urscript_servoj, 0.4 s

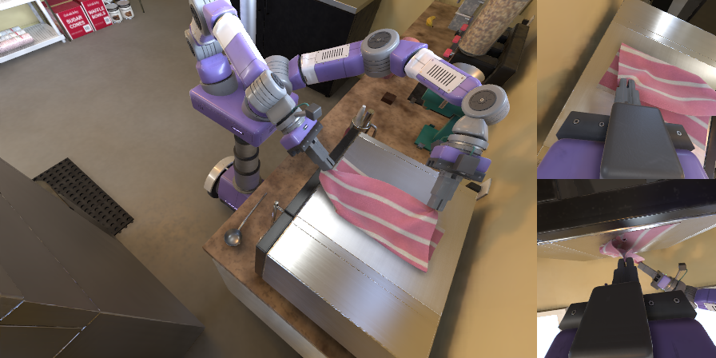R joints -64 62 0 62 38 30 121, 265 497 357, -6 83 -55, -100 -7 0, 2. L joints -52 -45 -85 62 -26 63 -51, 207 748 364, 71 19 -68, 25 -97 0, 2. Torso joints 361. Camera 647 576 825, -46 -29 -84, -61 79 6
servoj([-1.1135, 1.0824, 0.0074, 1.0770, 0.6694, 0.5187, 2.1146]) # right
rq_move(249) # right
servoj([-0.9125, -0.7889, -1.4824, 1.0799, -0.4597, 1.0930, -0.8900]) # left
rq_move(250) # left
set_torso([0.361])

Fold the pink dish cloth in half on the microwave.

servoj([-1.1719, 1.1095, -0.0778, 0.9082, 0.6455, 0.5980, 2.2617]) # right
rq_move(242) # right
servoj([-1.0828, -0.7152, -1.5403, 0.8962, -0.4763, 1.0912, -0.7654]) # left
rq_move(247) # left
